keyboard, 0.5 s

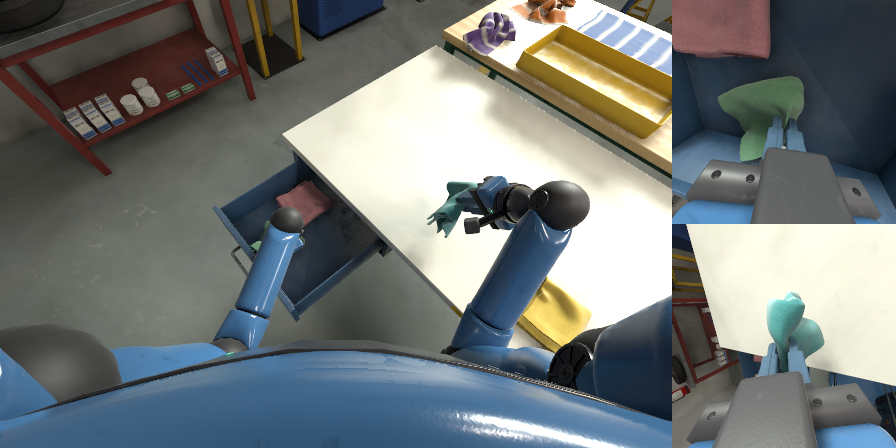R 290 573 363, -20 81 55, 59 54 -60, 16. L -149 842 377, -16 97 17, 56 23 -80, 8. Base. Head 0 62. Camera 1544, 0 88 47, 100 0 0

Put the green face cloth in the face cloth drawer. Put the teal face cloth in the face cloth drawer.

R> x7 L> d19 f1 w13 i1 e5 l2 x3
